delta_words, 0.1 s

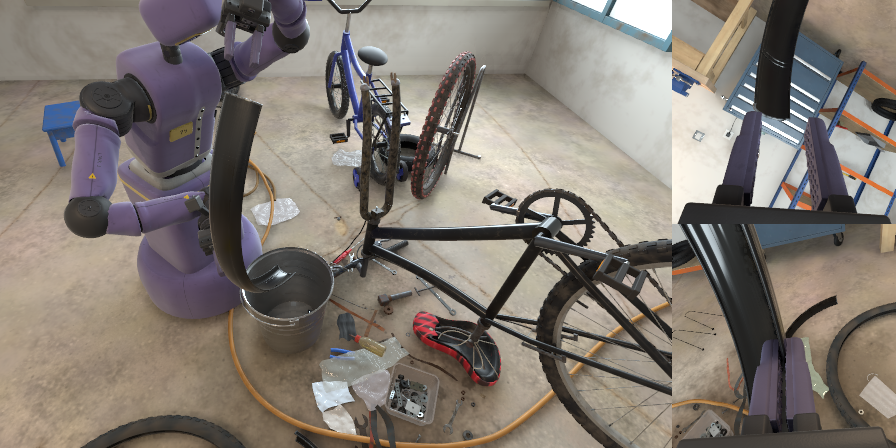R -195 560 468, 33 18 -93, -94 15 -31, 3. L -138 207 600, -3 63 -78, 88 38 28, 28. Camera 1158, 2 68 73, 100 -3 0

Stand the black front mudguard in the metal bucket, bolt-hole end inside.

R right 0 tipaway 0 close 2 L left 2 down 5 near 28 tipleft 1 open 3
